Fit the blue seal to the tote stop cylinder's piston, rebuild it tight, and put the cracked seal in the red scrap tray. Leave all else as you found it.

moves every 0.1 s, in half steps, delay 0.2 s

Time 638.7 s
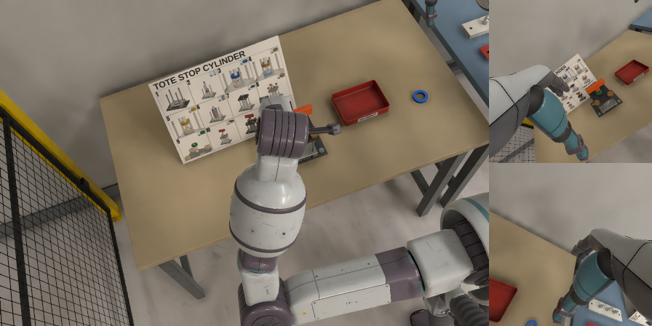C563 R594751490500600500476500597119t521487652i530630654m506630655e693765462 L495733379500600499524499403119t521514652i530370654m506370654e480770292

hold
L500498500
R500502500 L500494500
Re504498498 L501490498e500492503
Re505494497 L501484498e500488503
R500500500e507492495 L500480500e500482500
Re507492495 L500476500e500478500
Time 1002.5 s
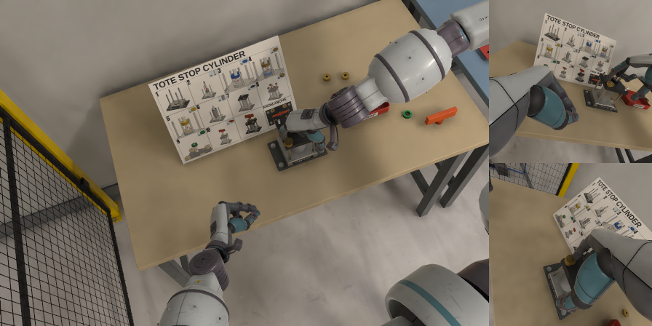C563 R512801414500600500411500545057t522507653i520616654m509554593e637710441 L470803362564564542555499417000t525451653i525436655m509444579e449711220

R501500457e485502500
R476500459i501499500e466502499
R465502470i501502501e456500496
R452496490i501505501
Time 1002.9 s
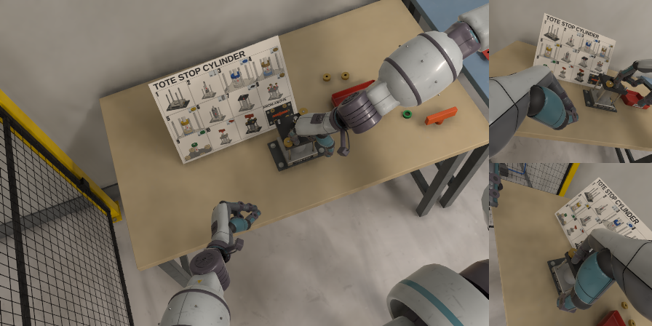C563 R512801407500600500411500545051t522507653i521603654m509554593e637711441 L470803362564564542555499417000t525451653i525436655m509444579e449711220

R453500508i500508500
R471498531i500510499
R498500545i499507499
R522500540i499503500
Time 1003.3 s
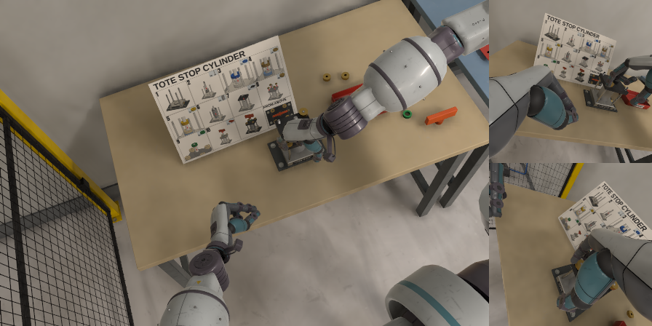C563 R504801408501600500410501544054t522508653i522609655m509554593e630710440 L470803362564564542555499417000t525451653i525436655m509444579e449711220

R535498530e540494504
R545498513i498495500e544494504
R546498494i499491501e544496504
R525500472i500492501e514502502
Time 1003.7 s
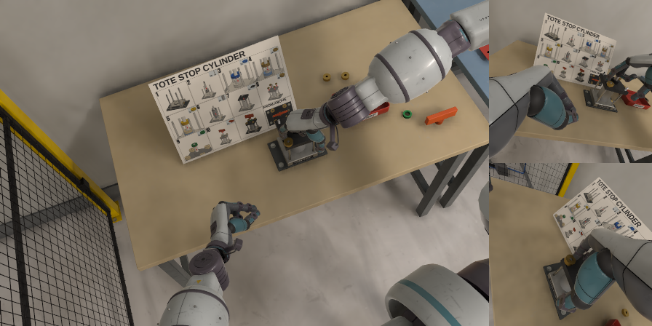C563 R511800415500600500411500545057t521507653i520616654m509554593e638710441 L470803362564564542555499417000t525451653i525436655m509444579e449711220

R498500458i501494501e483502499
R477502462i501498500e464502498
R462500471e456502496
R451500488i501504500e450500494
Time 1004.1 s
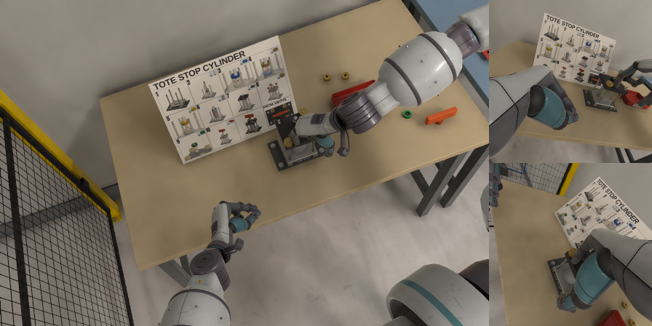C563 R512801407500600500411500545050t522507653i521602655m509554593e637711441 L470803362564564542555499417000t525451653i525436655m509444579e449711220

R447498501i501508500e453498493
R463496506i500508499
R486500503
Ri499500500
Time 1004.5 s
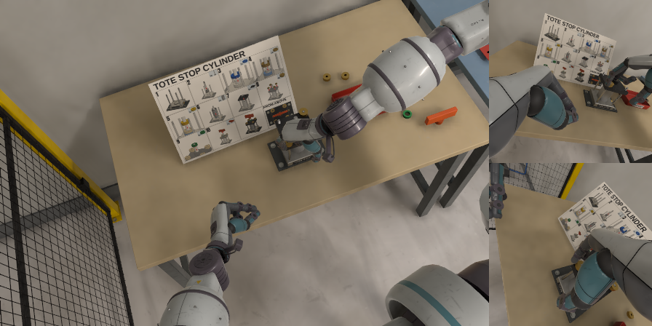C563 R503800406501600500411501545053t522508653i522609655m509554593e628710440 L470803362564564542555499417000t525451653i525436655m509444579e449711220

Ri499498500
hold
Ri500499500
R503502512
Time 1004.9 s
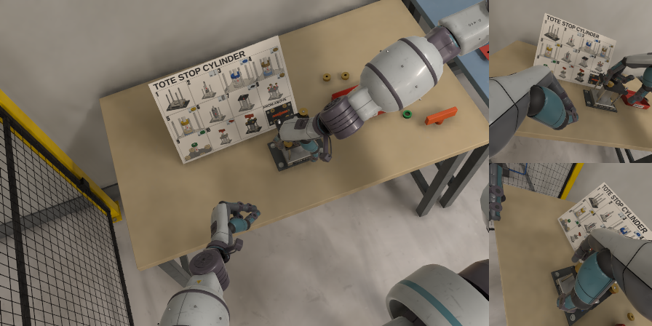C563 R503800406500600500411500545053t522508653i521608654m509554593e628711440 L470803362564564542555499417000t525451653i525436655m509444579e449711220

R511504535
R522504544
R532502537e537496505
R540502524e542494505
